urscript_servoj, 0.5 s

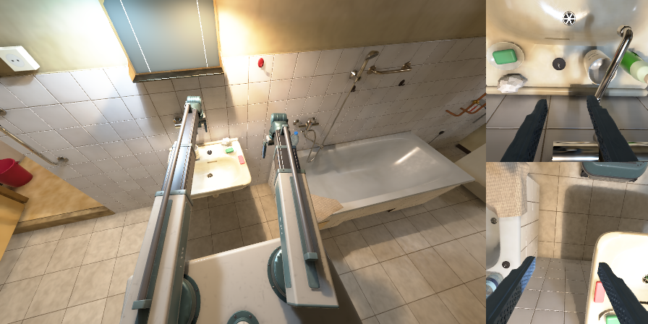R joints 15 93 79 0 -90 -15, 605 -316 1098, 0 0 -100, 0 100 0, 80. L joints -8 179 221 -4 -78 16, 896 61 1104, 22 3 -98, -12 99 0, 50. Torso joints 848. Camera 37 -18 1793, 62 -14 -78, -22 -97 0
servoj([0.2583, 0.093, 0.079, 0.0015, -1.5704, -0.2579]) # right
rq_move(0) # right
servoj([-0.1446, 0.179, 0.221, -0.0623, -1.3542, 0.2756]) # left
rq_move(96) # left
set_torso([0.848])

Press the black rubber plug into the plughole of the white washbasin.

servoj([0.2657, 0.093, 0.079, -0.0004, -1.5709, -0.2652]) # right
servoj([-0.1517, 0.180, 0.222, -0.0636, -1.3342, 0.2878]) # left
